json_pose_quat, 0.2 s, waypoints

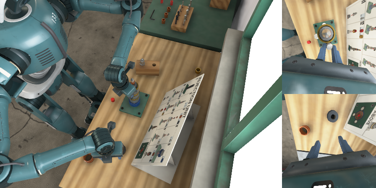R 460 -267 126, 0 0 -100, 91 41 0, 60. L 426 14 169, 10 24 -97, 92 -40 0, 19. Base. Camera 682 -443 1032, -20 47 -86, 93 36 -2
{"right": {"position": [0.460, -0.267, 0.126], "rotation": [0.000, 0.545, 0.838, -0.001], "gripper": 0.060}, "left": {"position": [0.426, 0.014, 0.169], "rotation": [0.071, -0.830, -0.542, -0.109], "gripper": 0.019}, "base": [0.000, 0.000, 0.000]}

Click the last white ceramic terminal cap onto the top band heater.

{"left": {"position": [0.426, 0.014, 0.166], "gripper": 0.000}}
